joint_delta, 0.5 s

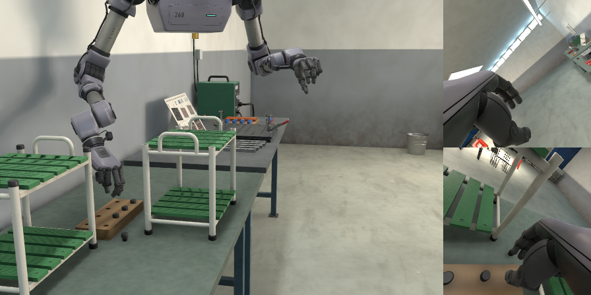R joints -19 26 93 46 -41 -34, 341 -381 130, 0 0 -100, 91 41 0, 28, tips 15 25 125, 22 69 125, 5 68 126, -11 40 66, -27 38 60. L joints -36 26 137 9 -22 8, 394 281 431, 63 -11 -77, -74 24 -63, 43, tips 15 -18 124, 23 -76 126, 5 -75 126, -11 -40 66, -27 -38 60. Torso joints 758. Base. Camera 1706 -617 556, -89 39 -21, 40 91 0

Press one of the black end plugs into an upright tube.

R485418438339604656501t500500500i500500500m500500500r500500500l500500500 L501499500503499497499t500500500i500500500m500500500r500499499l500500499 B500500500
